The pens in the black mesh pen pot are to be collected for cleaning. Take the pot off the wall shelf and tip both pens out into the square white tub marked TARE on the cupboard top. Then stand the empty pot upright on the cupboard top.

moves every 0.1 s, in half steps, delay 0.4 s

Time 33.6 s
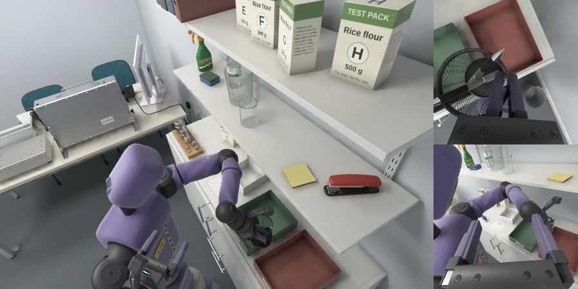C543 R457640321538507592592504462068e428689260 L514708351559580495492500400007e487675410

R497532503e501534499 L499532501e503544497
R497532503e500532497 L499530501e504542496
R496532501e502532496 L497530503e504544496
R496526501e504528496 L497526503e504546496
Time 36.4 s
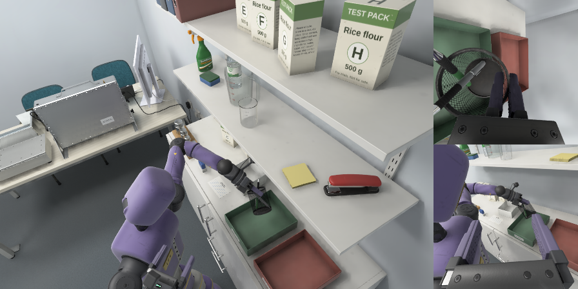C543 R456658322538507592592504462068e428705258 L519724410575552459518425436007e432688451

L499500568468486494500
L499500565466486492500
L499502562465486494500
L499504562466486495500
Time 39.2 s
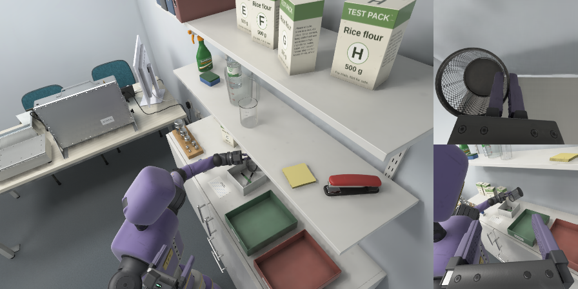C543 R456658322538507592592504462068e427705258 L518731468599486491497431572007e425728442

L472488528525506516500
L469488531527506516500
L469488531529508517500
L469488531530508519500
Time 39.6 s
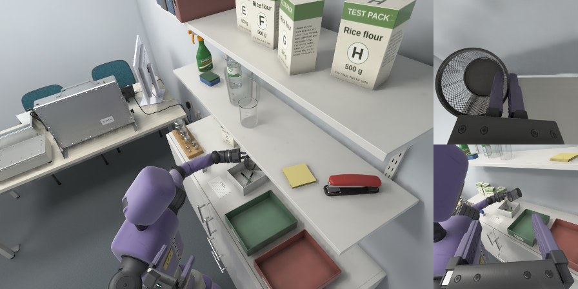C543 R456658322538507592592504462068e427705258 L515730471599494487504423564007e423723444

L467488532530506519500
L466490531529506517500
L467492529529508517500
L467492529529508517500
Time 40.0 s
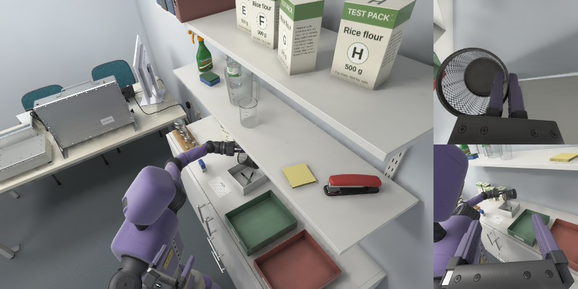C543 R456658322538507592592504462068e427705258 L509728478598511481519413545007e422713448

L466492528530508519500
L467492527530508519500
L469494525530506519500
L470496524530506516500
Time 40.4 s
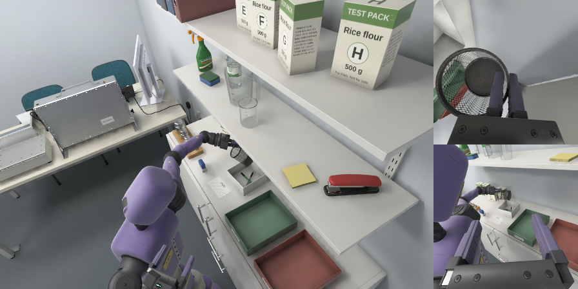C543 R456658322538507592592504462068e427705258 L501727485593530480534409523007e423705450

L472496523530508516500
L475496520530508519500
L475498517530506519500
L475500514530506519500
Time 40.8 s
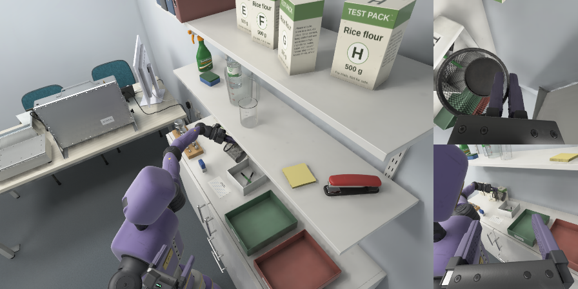C543 R456658322538507592592504462068e427705258 L495726491587547484548412499007e424699451

L478502512529508517500
L481502509529508517500
L484502506530508519500
L484504503530508519500
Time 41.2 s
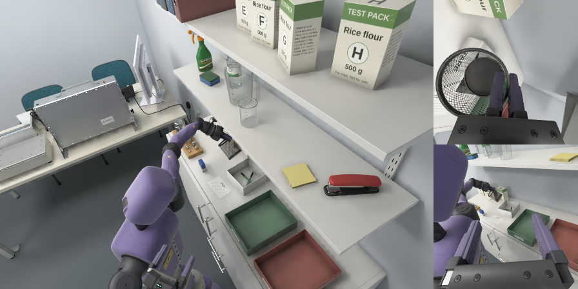C543 R456658322538507592592504462068e427705258 L490726496578562493559423477007e424694451

L489506499529508517500e487488498
L492508497527506519500
L495510494529506520500
L499516490530508519500
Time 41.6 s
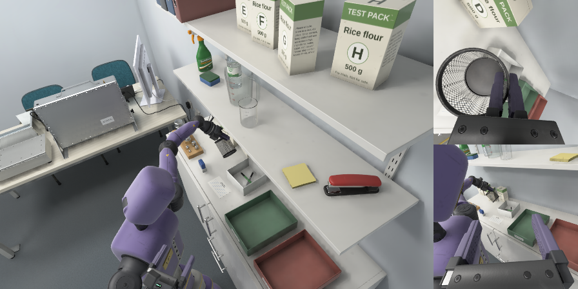C543 R456658322538507592592504462068e427705258 L486727498568573504567440456007e421690450

L504522486530508519500
L504530483530508519500
L504540483530508519500
L504546483529506520500
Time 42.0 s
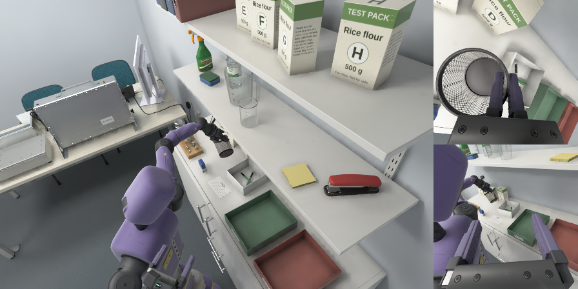C543 R456658322538507592592504462068e427705258 L486731497557580518572462441007e419685449

L505550485526506517500
L502556487519506512500e547492501
L499560490509504508500e537512505
L497550494
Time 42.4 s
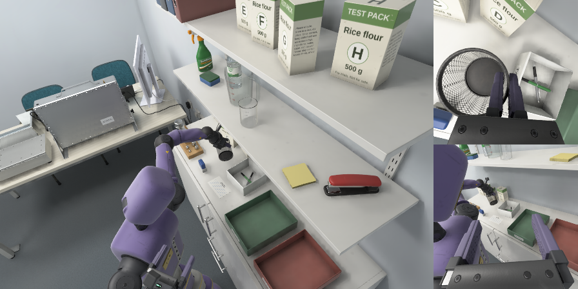C543 R456658322538507592592504462068e427705258 L488740493546582534572488431007e423678448

L497536497
L497522500
L497514500
L497506497
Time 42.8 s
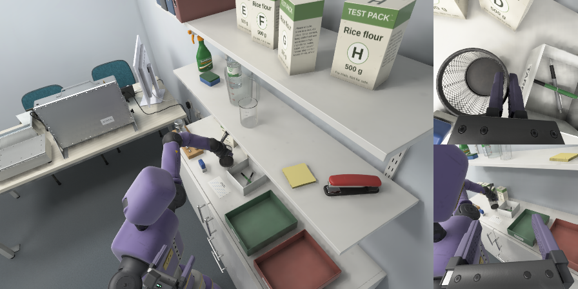C543 R456658322538507592592504462068e427705258 L488753492542581540570499428007e431679449

L496500498503500500500
hold
hold
L497502500
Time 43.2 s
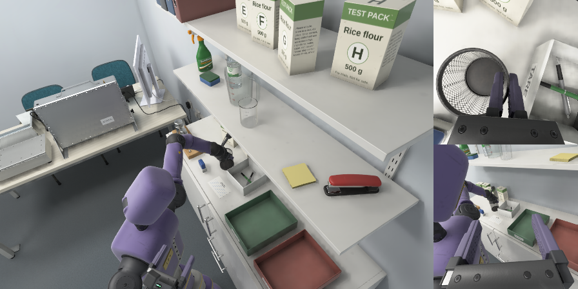C543 R456658322538507592592504462068e427705258 L488757492542581540570499429007e433681449

hold
L497504500
L499506501499500499518
hold
hold
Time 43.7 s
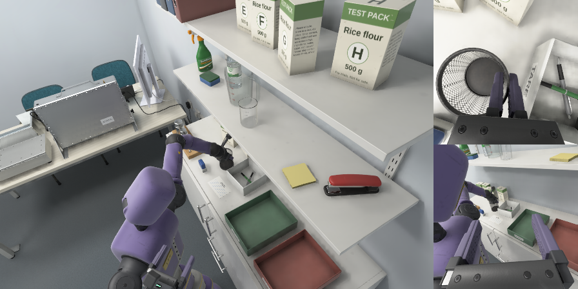C543 R456658322538507592592504462068e427705258 L488757491542581541570500428007e433681449

hold
L496494496
L489480488
L481464482500500500520
